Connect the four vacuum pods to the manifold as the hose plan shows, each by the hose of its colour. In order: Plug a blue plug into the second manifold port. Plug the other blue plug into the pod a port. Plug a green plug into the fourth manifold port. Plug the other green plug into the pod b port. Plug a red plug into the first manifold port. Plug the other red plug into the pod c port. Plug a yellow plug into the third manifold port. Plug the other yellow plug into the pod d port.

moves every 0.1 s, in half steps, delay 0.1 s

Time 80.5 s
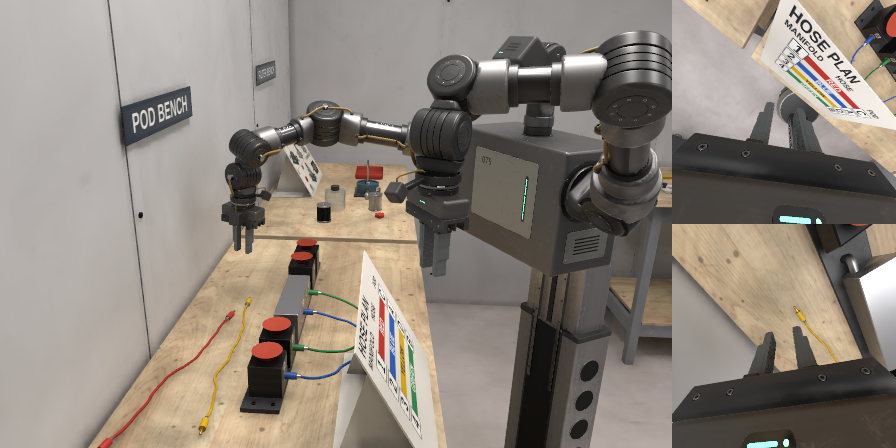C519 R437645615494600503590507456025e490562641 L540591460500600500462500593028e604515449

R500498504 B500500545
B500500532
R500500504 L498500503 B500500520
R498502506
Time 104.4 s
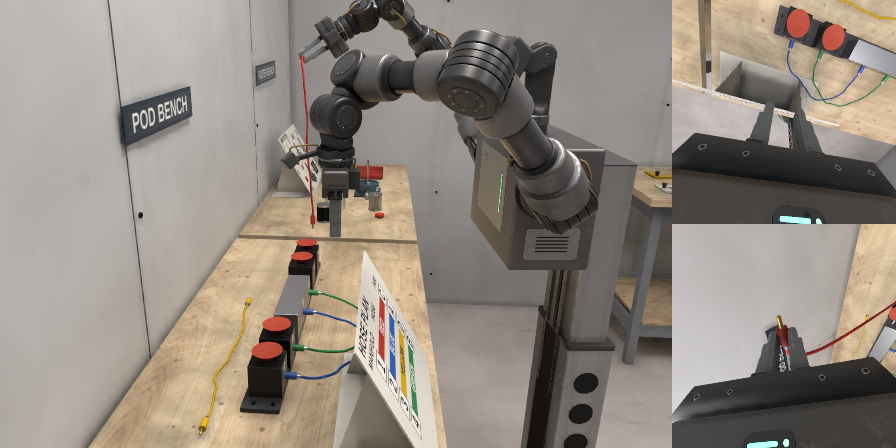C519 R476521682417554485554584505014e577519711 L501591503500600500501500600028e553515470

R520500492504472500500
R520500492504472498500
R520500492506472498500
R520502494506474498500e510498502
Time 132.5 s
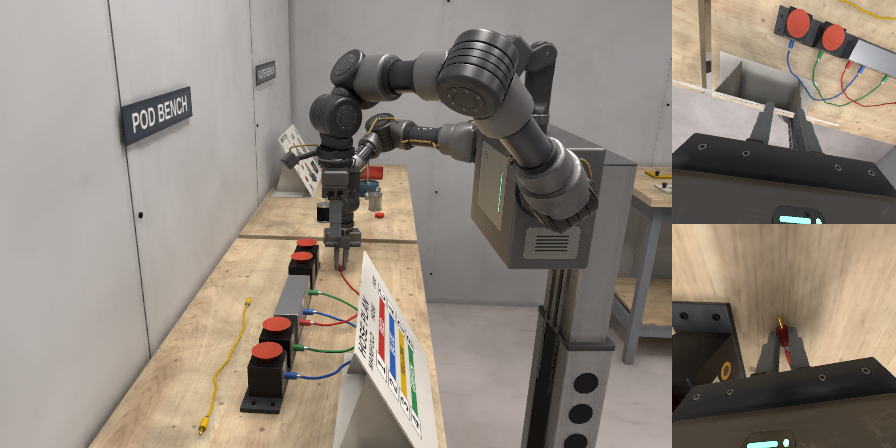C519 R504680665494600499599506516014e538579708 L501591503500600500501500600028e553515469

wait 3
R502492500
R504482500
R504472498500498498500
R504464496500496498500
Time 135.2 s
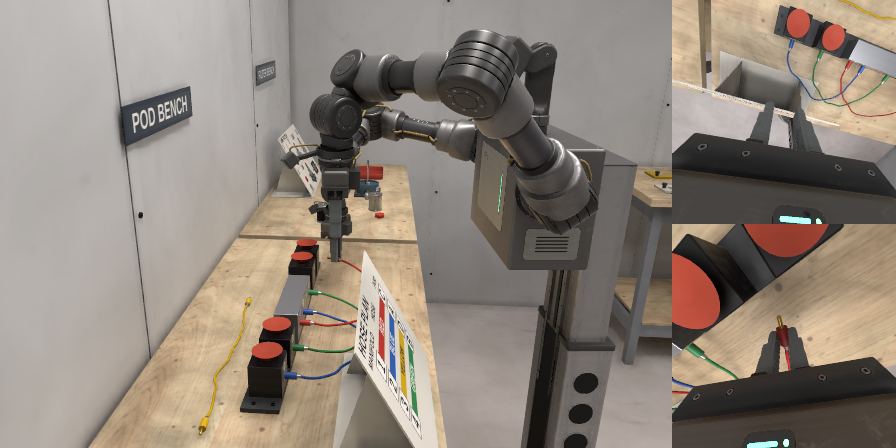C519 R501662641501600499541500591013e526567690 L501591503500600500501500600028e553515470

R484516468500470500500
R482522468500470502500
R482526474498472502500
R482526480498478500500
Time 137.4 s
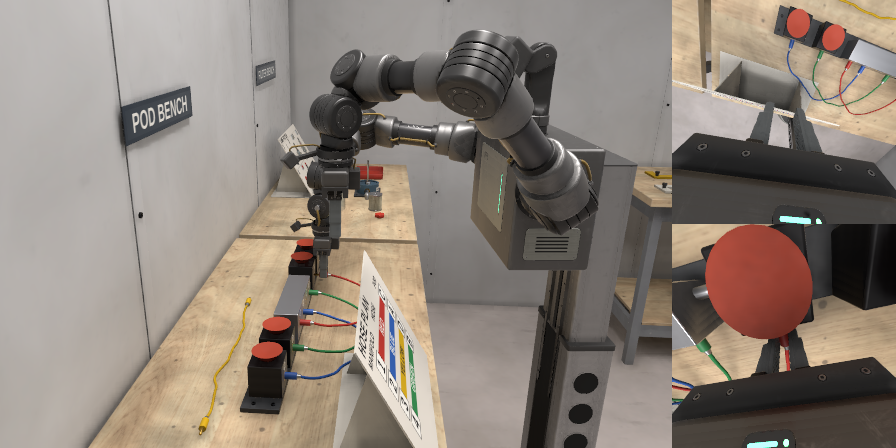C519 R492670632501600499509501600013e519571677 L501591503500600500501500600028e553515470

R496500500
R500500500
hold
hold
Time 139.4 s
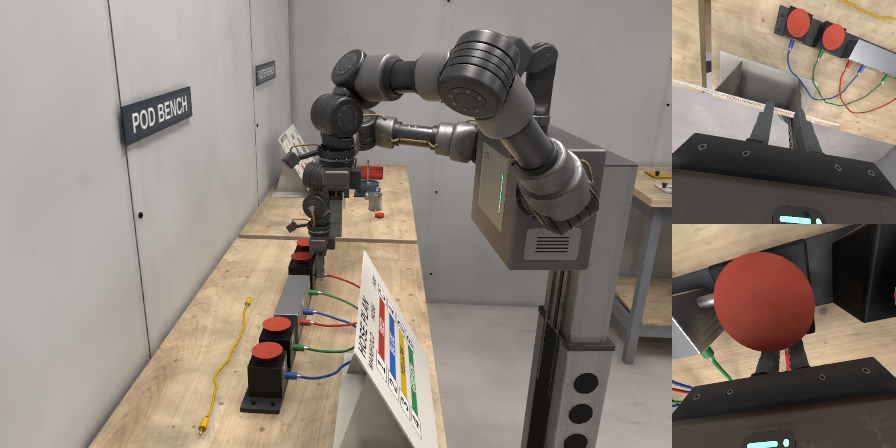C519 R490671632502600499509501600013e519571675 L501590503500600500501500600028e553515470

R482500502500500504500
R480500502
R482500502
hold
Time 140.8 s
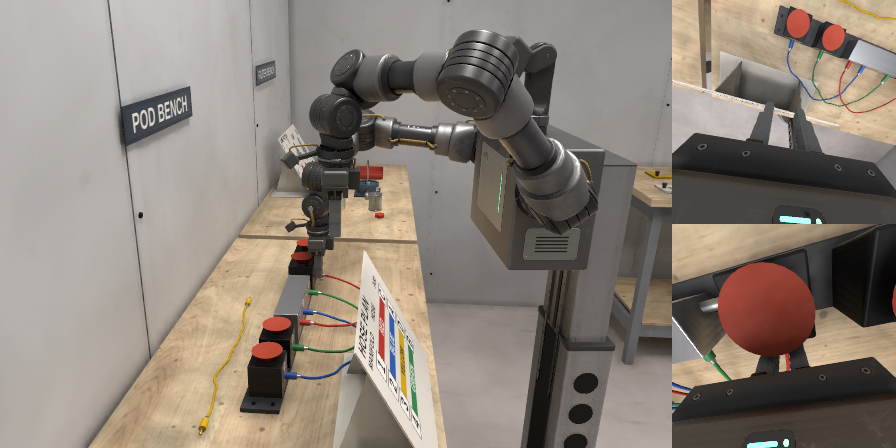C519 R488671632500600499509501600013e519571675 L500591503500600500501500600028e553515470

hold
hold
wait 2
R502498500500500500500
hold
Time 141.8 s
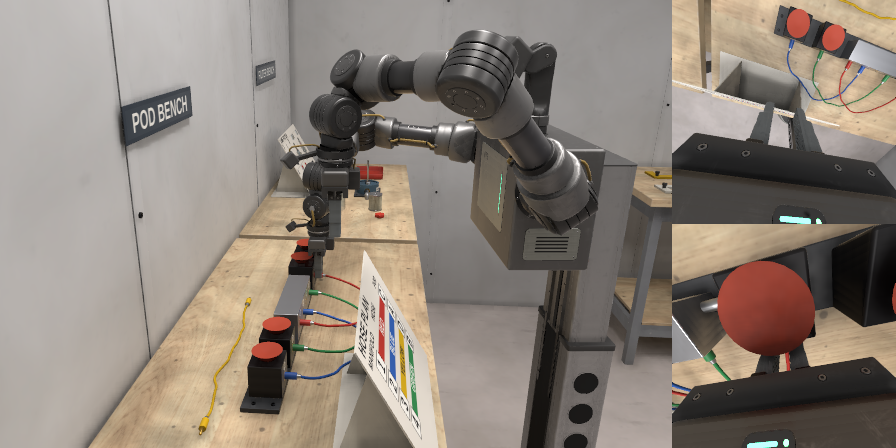C519 R488671632499600499509501600013e519571676 L500591503500600500501500600028e553515470

hold
hold
R500500500500500500515
R500500500500500500514
hold
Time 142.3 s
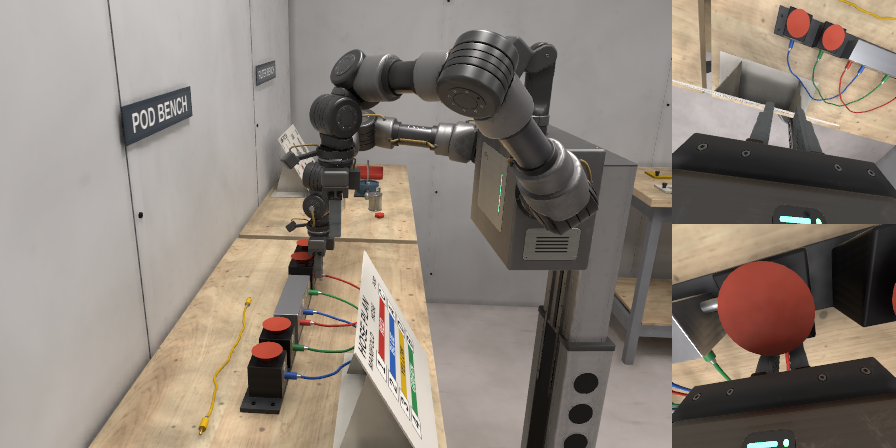C519 R488671632499600499509501600013e519571675 L501591503500600500501500600028e553515470

hold
hold
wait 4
R506490500500500498500
R512474496
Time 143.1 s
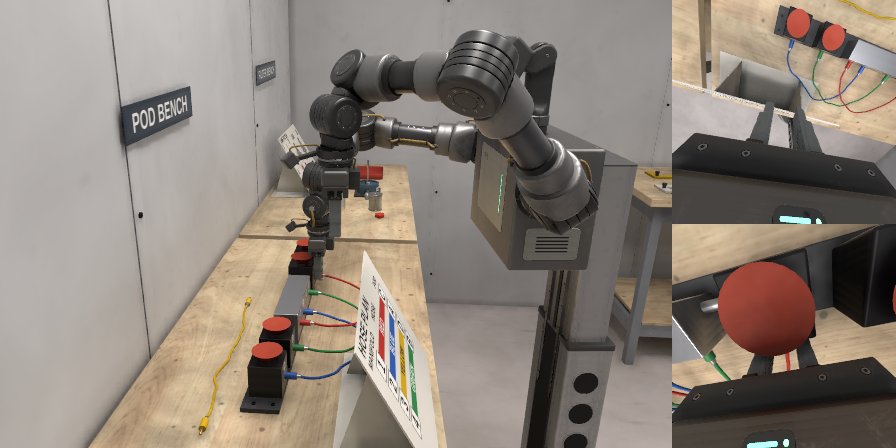C519 R488671632500600499509501600027e519571675 L501591503500600500501500600028e553515470

R514458496500498498500
R512448498
R508432502
R504416504
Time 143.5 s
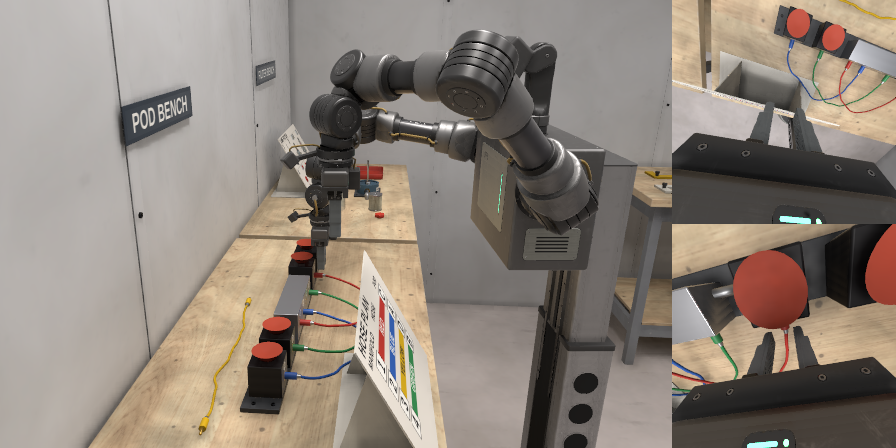C519 R491661631501600499508501600027e520566677 L501591503500600500501500600028e553515470

R500424514502510498500
R496450526502522498500
R492472534500530500500
R490484534500532500500
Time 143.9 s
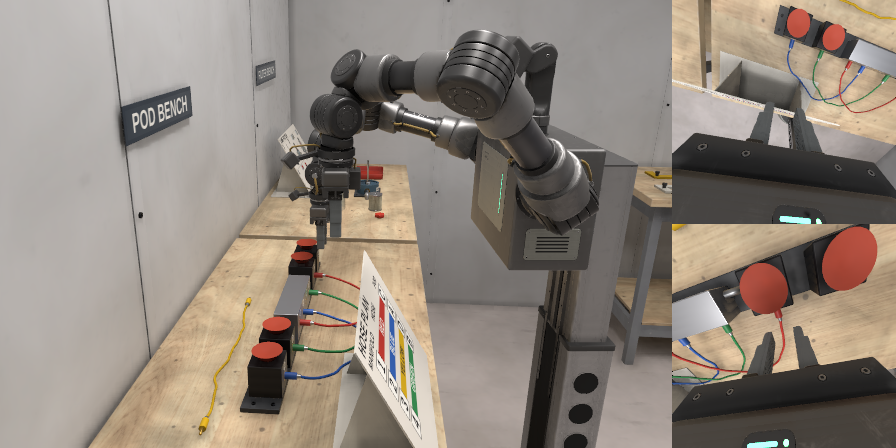C519 R491647635501600500519500598027e523557680 L501591503500600500501500600028e553515470

R490488534500532500500
R492490534500532500500e512492520
R492490534500532500500
R490490534500532502500
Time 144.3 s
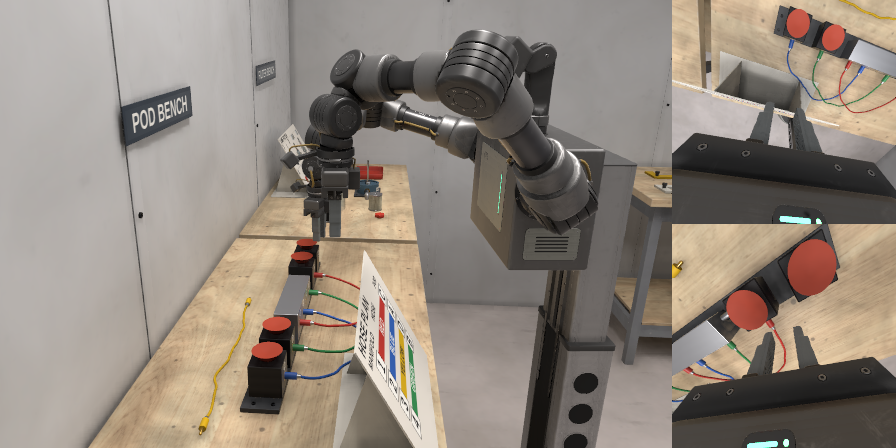C519 R489645643501600499542500591027e526556685 L501591503500600500501500600028e553515470

R490492534500532502500e512486514
R492496534500532500500
R492496532500532500500
R490496532500532500500
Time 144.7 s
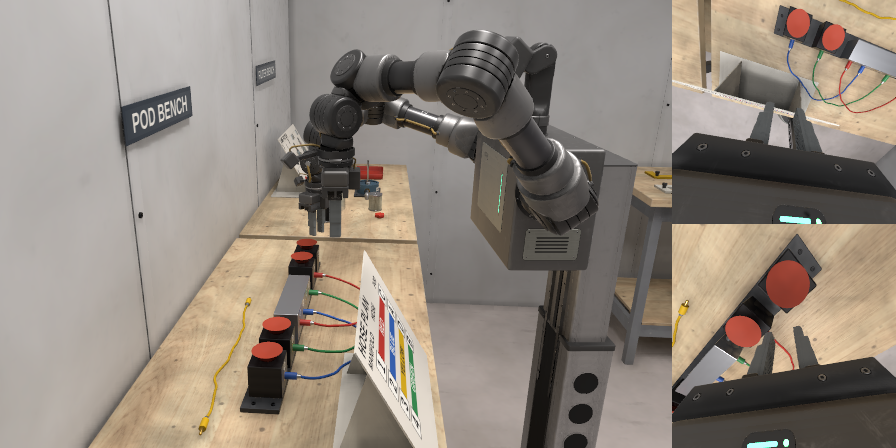C519 R487644650500600499562501578027e528554689 L501591503500600500501500600028e553516470

R488496530500532502500
R488498530500532502500e506498508
R488500528502532500500
R490500526502532500500
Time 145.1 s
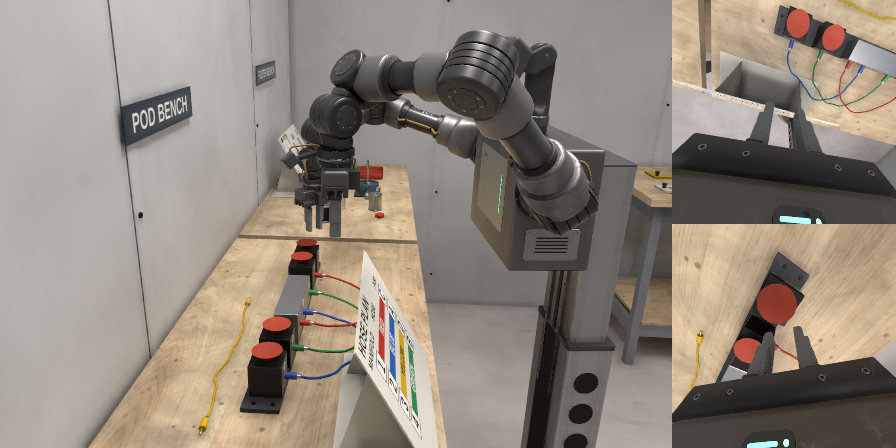C519 R484643656499600499579501562027e530555692 L501591503500600500501500600028e553516470

R490502526500532500500
R488502526500532502500
R488500526500532502500
R488500526500532500500
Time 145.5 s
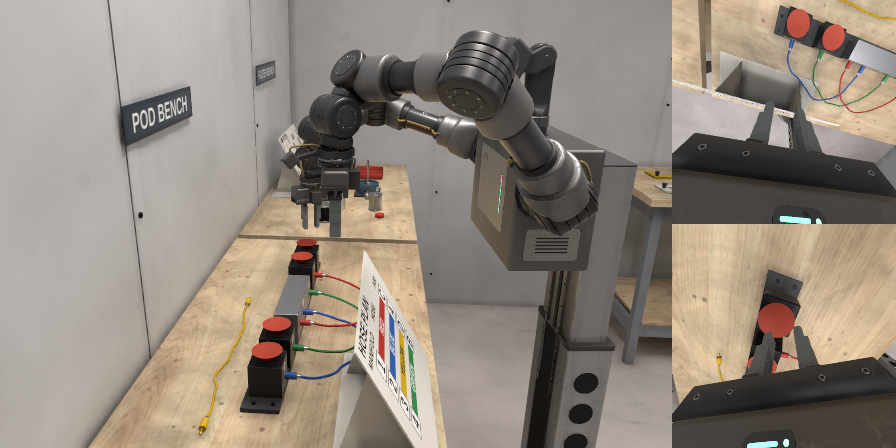C519 R481643661498600500591501541027e530556693 L501591503500600500501500600028e553516470

R488498526500532500500
R486498524500532500500
R484498522500530502500e498498498
R484500522500530502500e498490494
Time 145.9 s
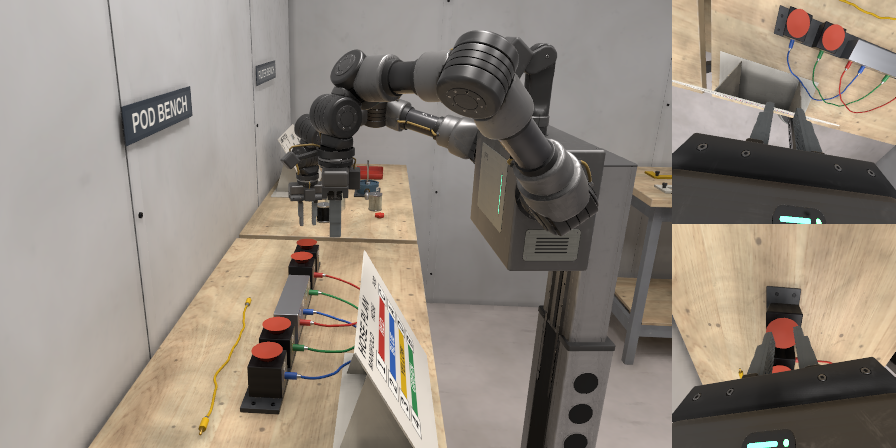C519 R478643667499600500598502518027e531557694 L501591503500600500501500600028e553516470

R484500524500532502500
R484500526500532500500
R484500524500532500500
R482502524502532500500
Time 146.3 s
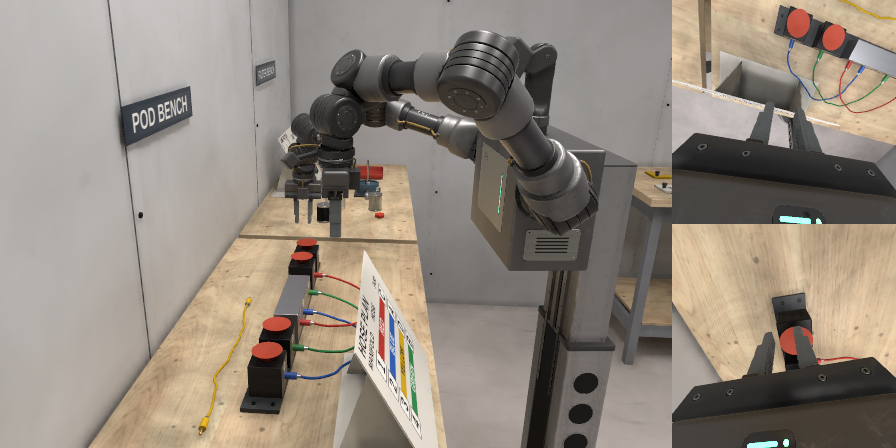C519 R475643672498600500600502495027e530557694 L501591503500600500501500600028e553516470

R482506522502532500500
R482506520500532502500
R484506516500530502500
R486504516500526502500
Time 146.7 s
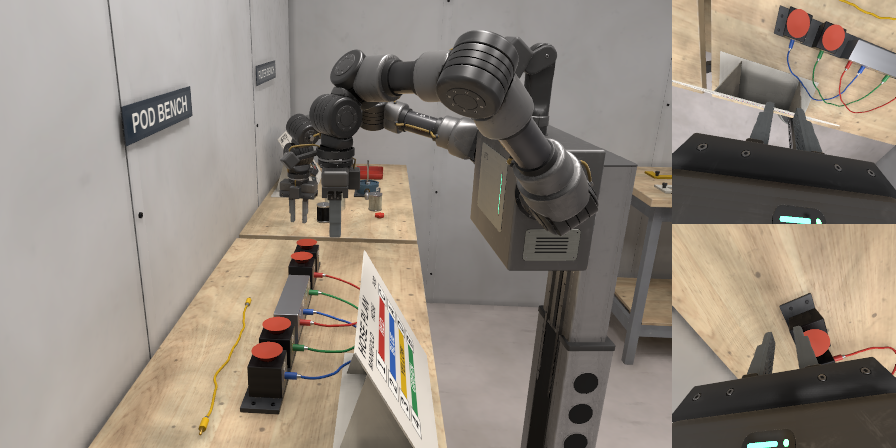C519 R471644676498600501596503471027e529559692 L501591503500600500501500600028e553516470

R490502512500520500500
R492500510500514500500
R496500506500508500500
hold
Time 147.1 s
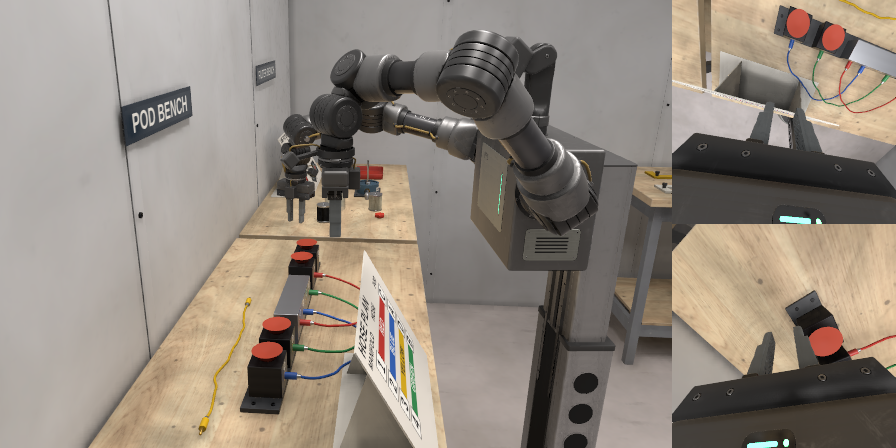C519 R469645679498600501591503459027e528561691 L501591503500600500501500600028e553516470

hold
B500500501
B500500510
R500500500 B500500524
R498500496 L502500496 B500500540
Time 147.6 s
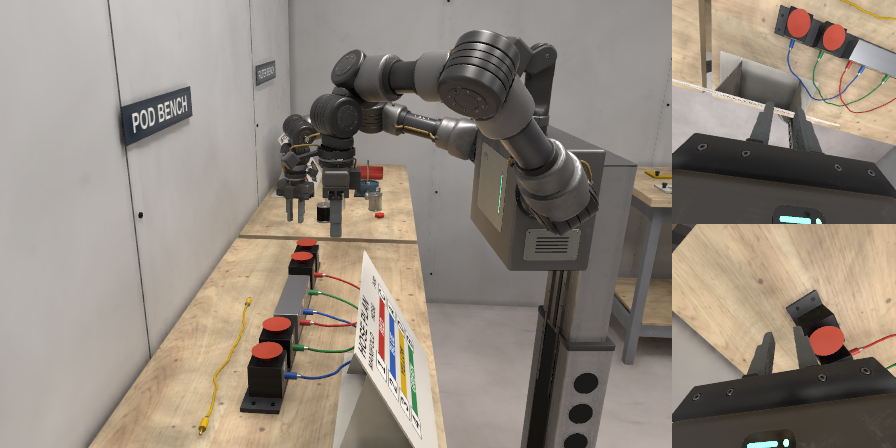C519 R468645678498600501591503459027e527561690 L501591502500600500500500600028e554516469

R498498492502500500500 B500500553
B500500563
L503500494 B500500568
L502500498 B500500570
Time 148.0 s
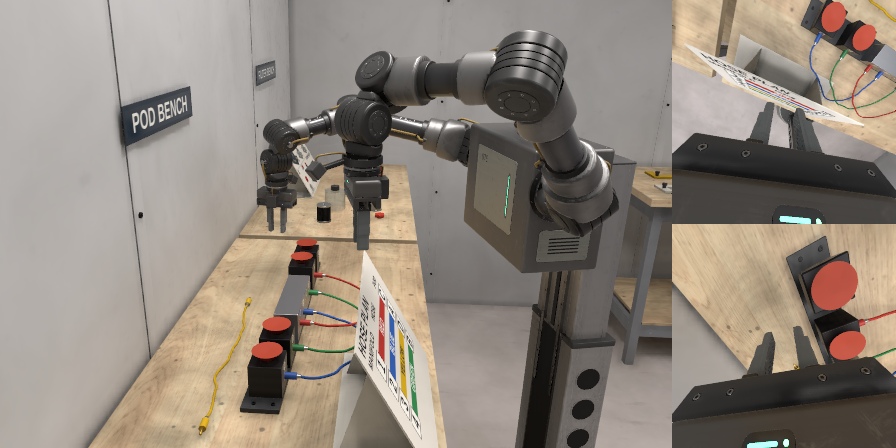C519 R454645652497600501596503473027e511561673 L514591484500600500485500599028e572516459

B500500567
B500500560
B500500551
B500500537
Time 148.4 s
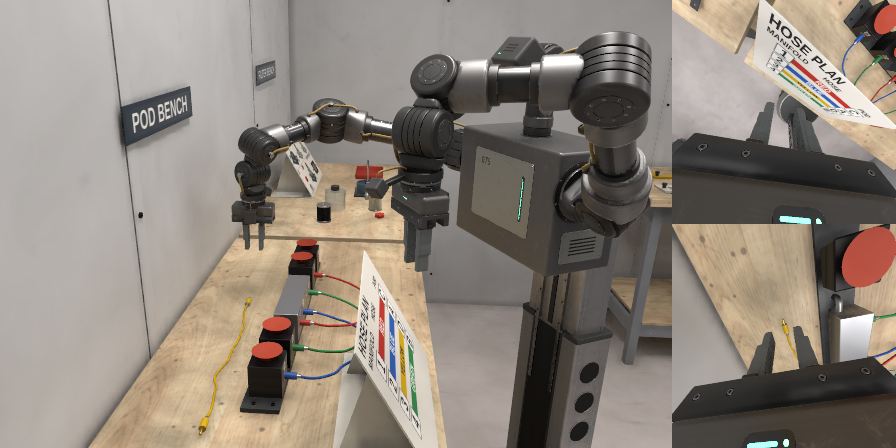C519 R443645615497600501600503493027e494561648 L536591463500600500465500594028e597516451

L498498504 B500500522
R499500506 L497498505
L497498507
R499502506
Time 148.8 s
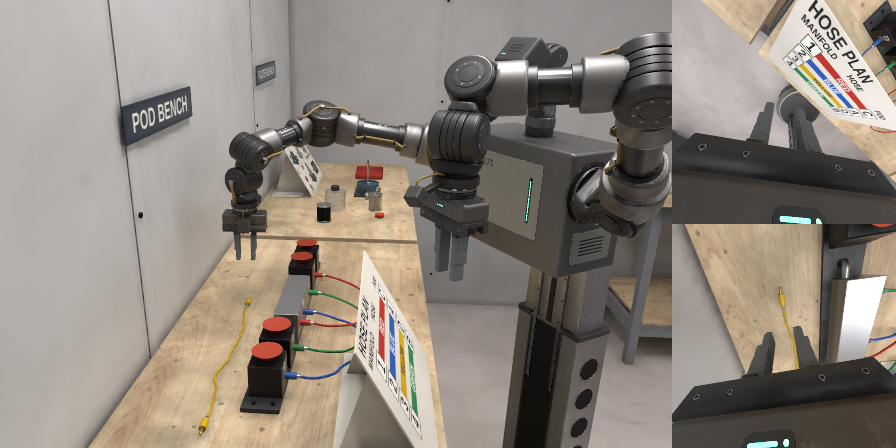C519 R441645601497600501600503501027e489561637 L545591456500600501458499591028e607516449

hold
hold
hold
L501500498
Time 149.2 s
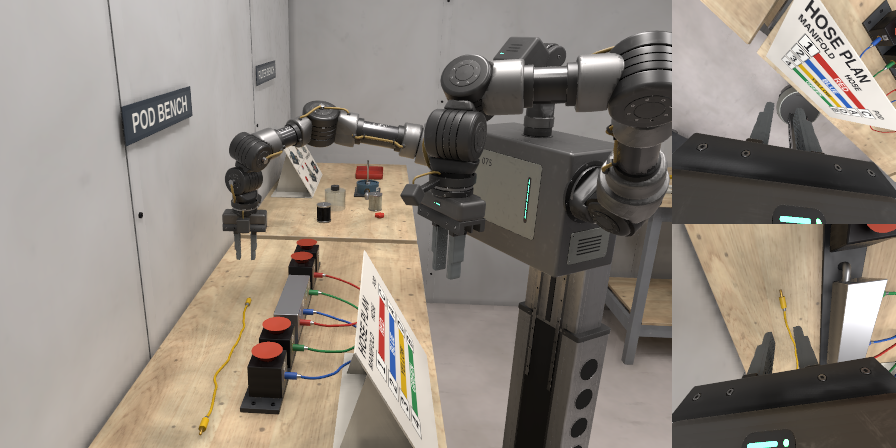C519 R441645602497600501600503501027e489561638 L545591457500600500458500591028e606516449

hold
hold
hold
R500508500
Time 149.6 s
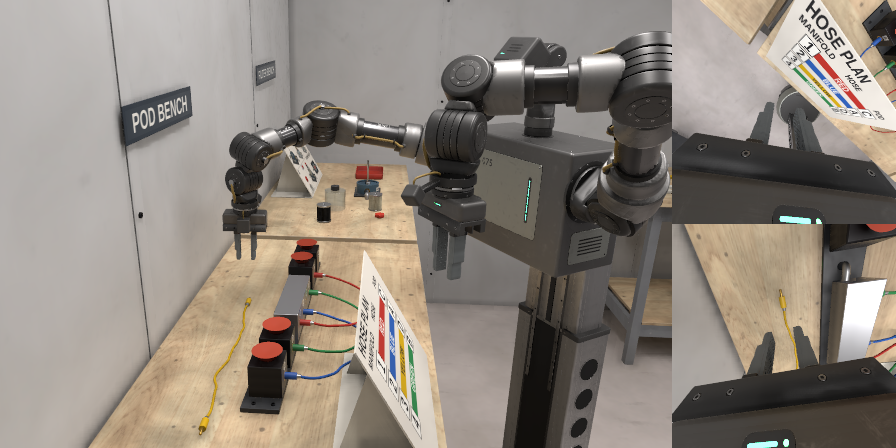C519 R441645602497600501600503501027e489561638 L545591457500600500458500591028e606516449

R497518501
R499530502
R499538502
R500548504499502502500
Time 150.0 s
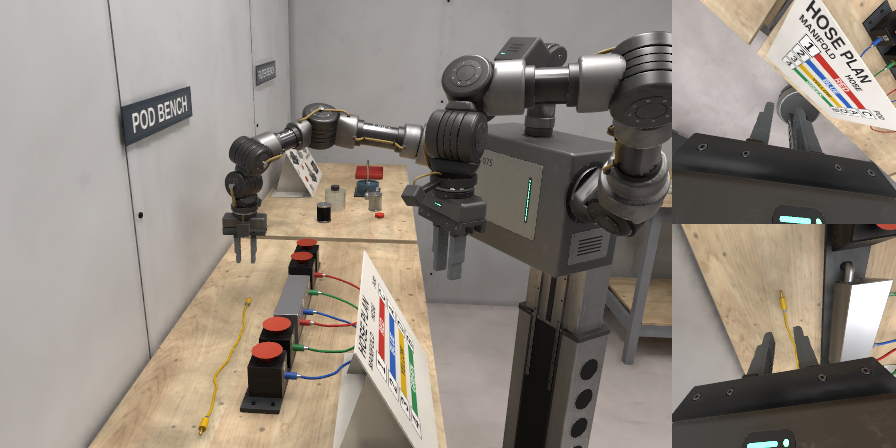C519 R441648603497600501600503501027e489563638 L545591457500600500458500591028e606516449

R502556510
R502558510
R499558506
R496552505499502502500
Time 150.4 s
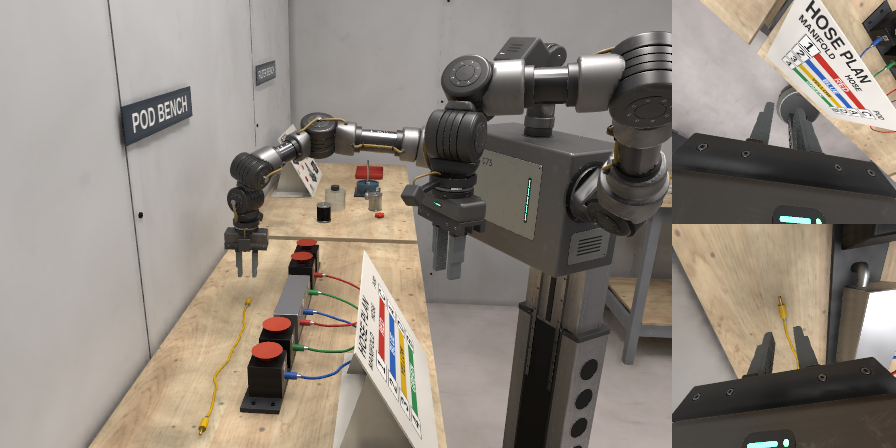C519 R441660604497600501600503500027e488570639 L545591457500600500458500591028e606516449

R496544505
R498534504
R499526502
R500514500
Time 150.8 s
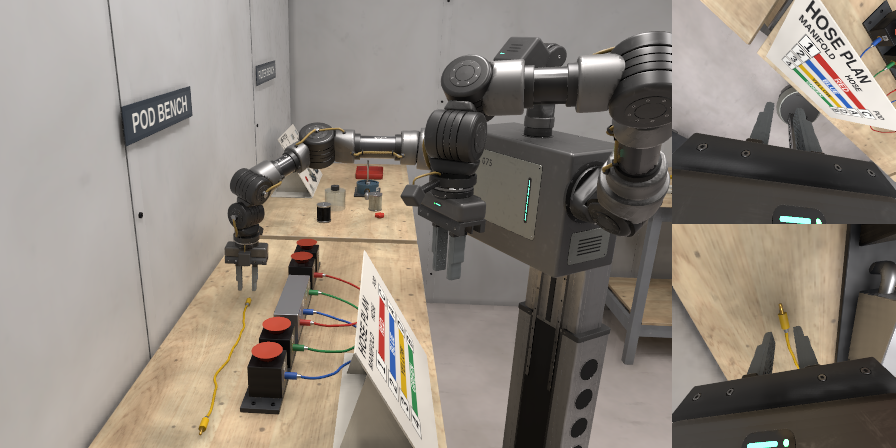C519 R440670605496600500600504499027e488577639 L545591457500600500458500591028e606516449

hold
hold
hold
hold
R501502503
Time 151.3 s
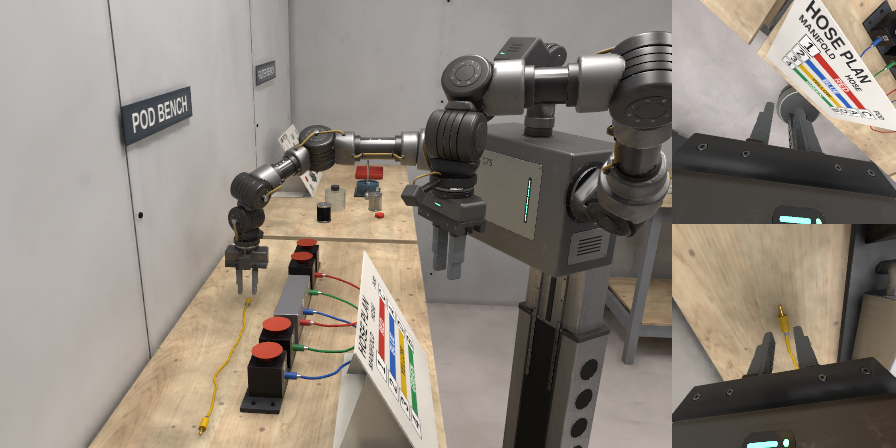C519 R440672605496600500600504499027e488578638 L545591457500600500458500591028e606516449

R501506503498502499500
R501510503
R499512502500502500500
R500512500500502500500
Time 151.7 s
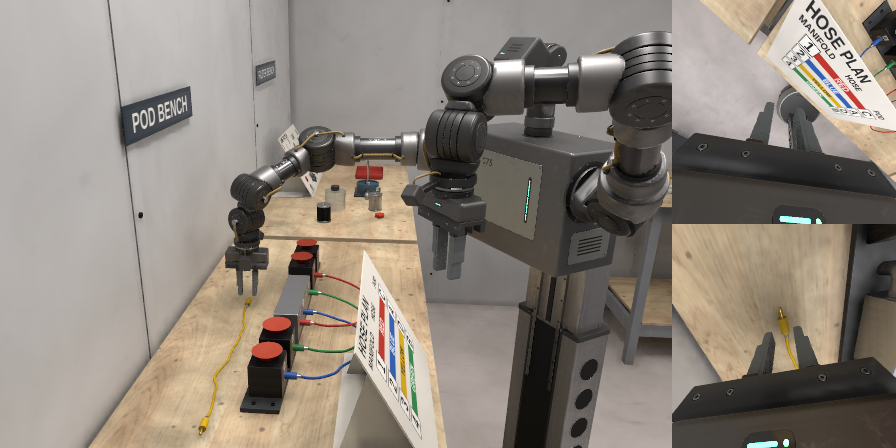C519 R440673605496600500600504498027e488579639 L545591457500600500458500591028e606516449

R502510501500502500500
R502510501500502500500
R502510501500502500500
R502512501
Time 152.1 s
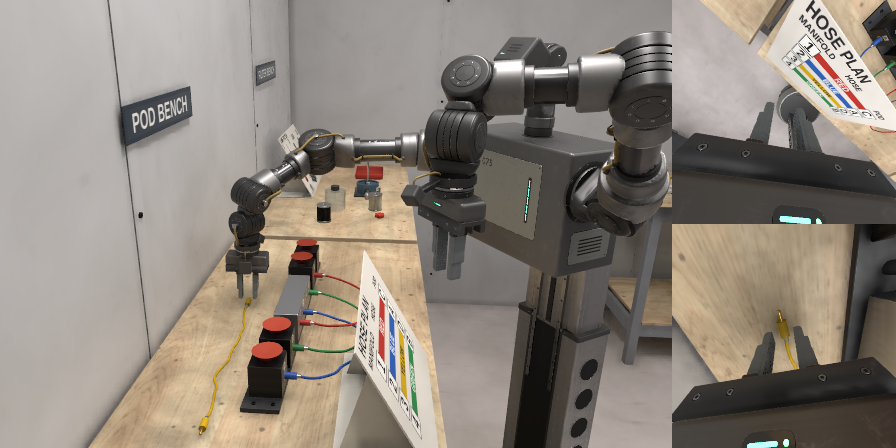C519 R440675606496600500600504496027e488580638 L545591457500600500458500591028e606516449

R502512501
R500512500
R500512500
R502512501
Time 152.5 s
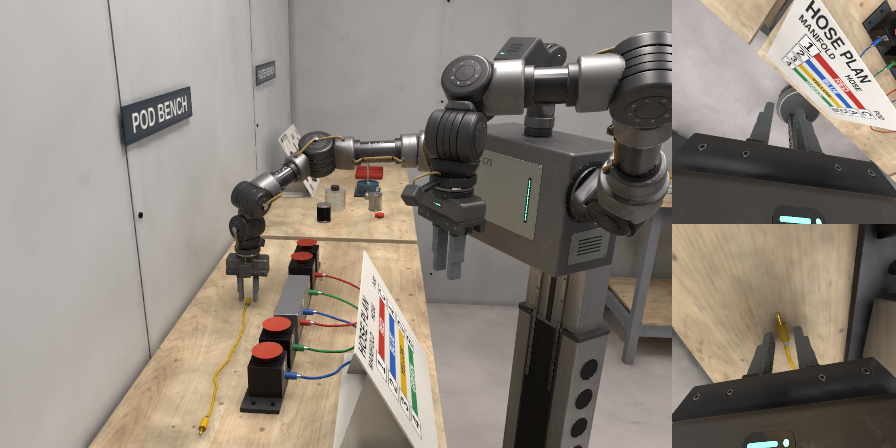C519 R440678606496600500600504496027e488582638 L545591457500600500458500591028e606516449

R500510500
R501506498
R501504498
hold
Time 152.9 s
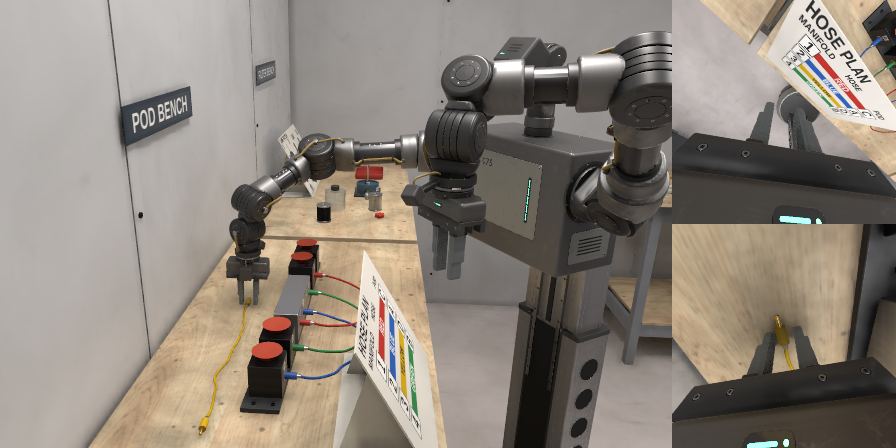C519 R441680605496600500600504496027e488584638 L545591457500600500458500591028e606516449

hold
R500500500
hold
R500500500500500500473
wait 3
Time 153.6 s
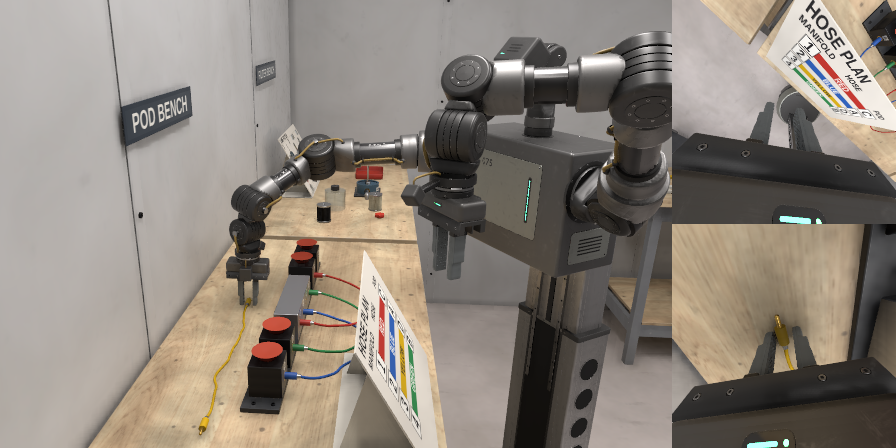C519 R440680605496600500600504496018e488584637 L545591457500600500458500591028e606516449

hold
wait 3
R500492500
R499482502
R500470500e500474504
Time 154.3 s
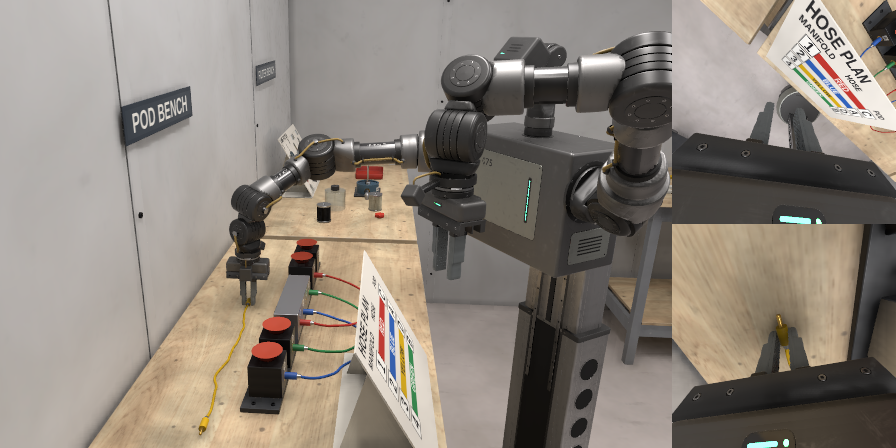C519 R441680605496600500600504496014e488584637 L545591457500600500458500591028e606516449

R501462498501502503500
R500452500
R500444500501500503500
R498440499500500504500
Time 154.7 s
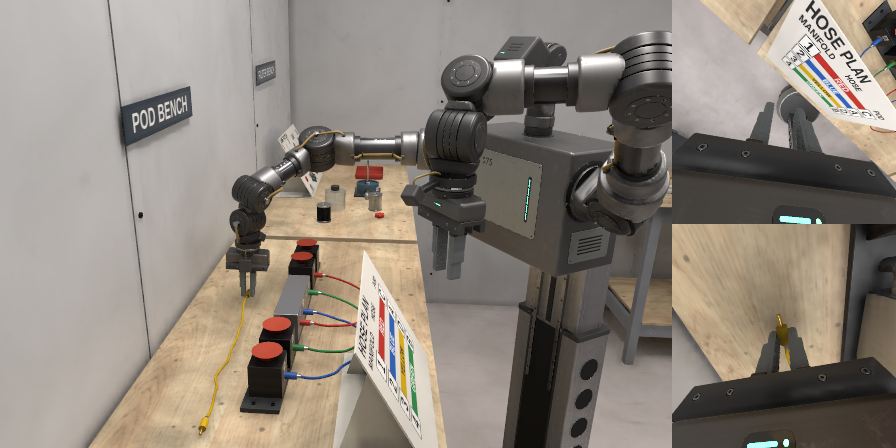C519 R440672605495600500600505495014e488578639 L545591457500600500458500591028e606515449

R496438500500502504500
R496438500500502504500
R498438499502500505500
R497440501501500507500
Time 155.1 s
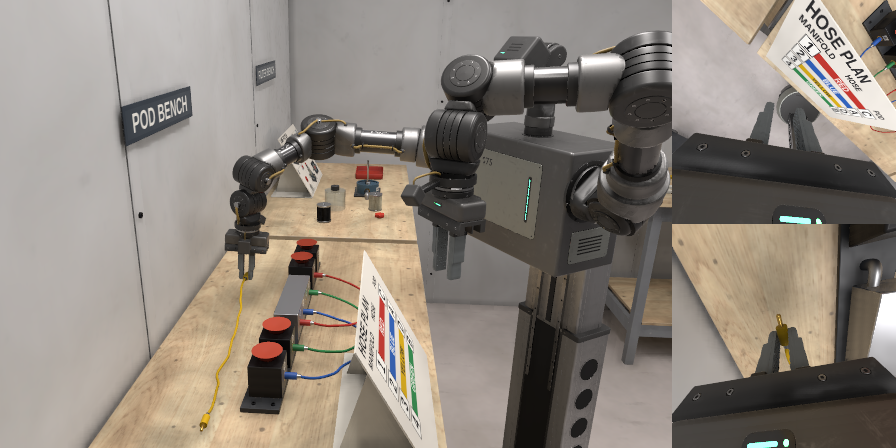C519 R440659605491600500599509494014e489570643 L545591457500600500458500591028e606515449

R496440500499500506500
R496440500499502506500e507460508
R495440497501502507500
R495442497500502509500
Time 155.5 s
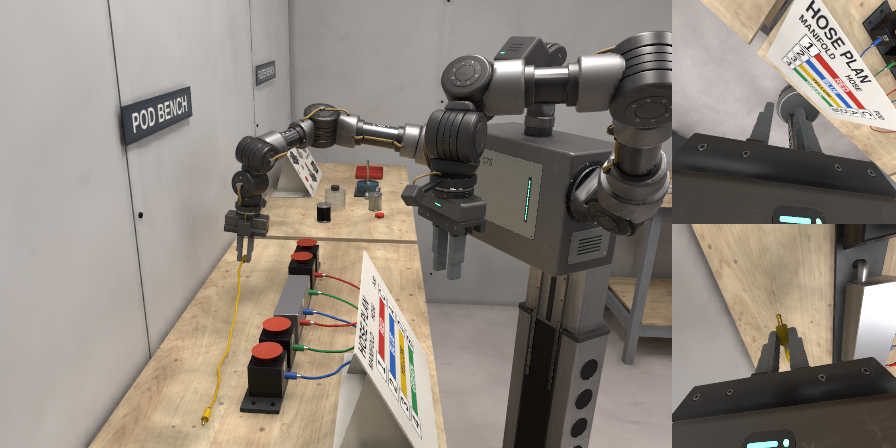C519 R439646605486599500599514494014e490562646 L545591457500600500458500591028e606516449

R495442502497502510500e513456515
R494442504497500512500
R492440503497500512500
R490440502497502512500
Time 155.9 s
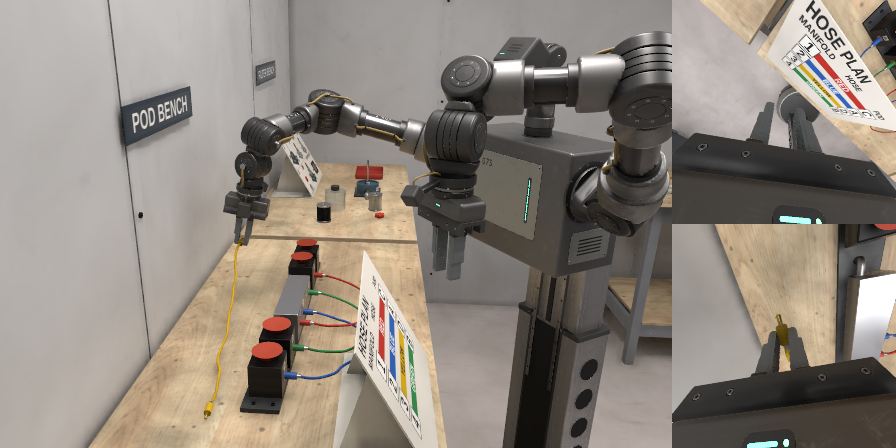C519 R438635605480598500598520493014e493554649 L545591457500600500458500591028e606516449

R488440501496502513500
R489444499496502513500
R489444499496502513500
R490442502498502514500e515470516
